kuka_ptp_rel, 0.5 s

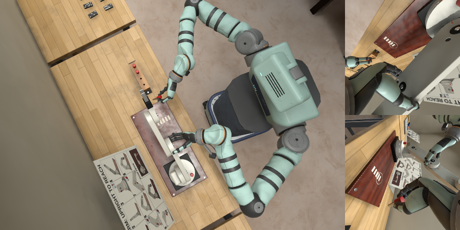R joints 61 76 -41 130 57 -51 10, 558 -161 931, 74 -7 -67, 26 95 18, 10, tips 13 28 104, 18 50 106, 4 50 105. L joints 102 58 -63 124 71 -93 -30, 585 77 1053, 99 15 0, -9 62 78, 66, tips 13 2 105, 18 -77 105, 4 -77 105. Torso joints 141. Base. Camera 591 94 2055, -5 -14 -99, -94 34 0

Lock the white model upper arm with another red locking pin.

R: PTP_REL {A1 -4.27, A2 -9.74, A3 -1.07, A4 5.17, A5 -20.94, A6 -2.57, A7 -3.14}
R: GRIP(0.0)
R: SET_thumb({thumb_x -0.8, thumb_y -2.8, thumb_z 1.1})
R: SET_index({index_x 0.4, index_y 3.1, index_z 0.4})
R: SET_middle({middle_x 0.1, middle_y 1.8, middle_z 0.3})
L: GRIP(51.0)
